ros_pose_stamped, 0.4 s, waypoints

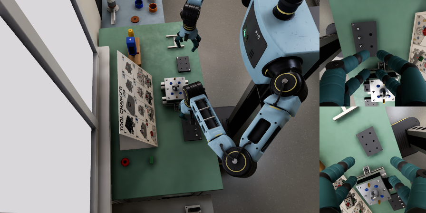R 302 -231 1047, 0 0 -100, -91 41 0, 56, tips 19 -36 131, 19 36 131, -19 36 131, -19 -36 131. L 340 146 1034, 0 1 -100, 100 -7 0, 10, tips 19 14 133, 19 -13 132, -19 -12 132, -19 13 132. Base. Camera 482 577 2106, -1 -41 -91, -100 8 -2
right_pose: {position: {x: 0.3020, y: -0.2312, z: 1.0468}, orientation: {x: 0.543, y: -0.840, z: 0.000, w: 0.000}}
right_gripper: {position: 0.0556}
right_thumb: {thumb_x: 0.0189, thumb_y: -0.0359, thumb_z: 0.1311}
right_index: {index_x: 0.0186, index_y: 0.0359, index_z: 0.1310}
right_middle: {middle_x: -0.0186, middle_y: 0.0362, middle_z: 0.1311}
right_ring: {ring_x: -0.0186, ring_y: -0.0362, ring_z: 0.1312}
left_pose: {position: {x: 0.3404, y: 0.1461, z: 1.0336}, orientation: {x: -0.730, y: -0.683, z: -0.002, w: 0.002}}
left_gripper: {position: 0.0103}
left_thumb: {thumb_x: 0.0186, thumb_y: 0.0138, thumb_z: 0.1327}
left_index: {index_x: 0.0186, index_y: -0.0127, index_z: 0.1322}
left_middle: {middle_x: -0.0186, middle_y: -0.0124, middle_z: 0.1319}
left_ring: {ring_x: -0.0186, ring_y: 0.0128, ring_z: 0.1322}
base: {forward: 0.0000, left: 0.0000, turn_left: 0.000}

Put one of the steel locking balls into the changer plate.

right_pose: {position: {x: 0.3019, y: -0.2313, z: 1.0467}, orientation: {x: 0.543, y: -0.840, z: 0.000, w: 0.000}}
right_gripper: {position: 0.0557}
right_index: {index_x: 0.0186, index_y: 0.0363, index_z: 0.1314}
right_middle: {middle_x: -0.0186, middle_y: 0.0366, middle_z: 0.1315}
right_ring: {ring_x: -0.0186, ring_y: -0.0366, ring_z: 0.1316}
left_pose: {position: {x: 0.3403, y: 0.1461, z: 1.0336}, orientation: {x: -0.730, y: -0.683, z: -0.002, w: 0.002}}
left_gripper: {position: 0.1091}
left_thumb: {thumb_x: 0.0186, thumb_y: 0.0648, thumb_z: 0.1312}
left_index: {index_x: 0.0186, index_y: -0.0636, index_z: 0.1318}
left_middle: {middle_x: -0.0186, middle_y: -0.0642, middle_z: 0.1319}
left_ring: {ring_x: -0.0186, ring_y: 0.0654, ring_z: 0.1314}
base: {forward: 0.0000, left: -0.0001, turn_left: 0.000}
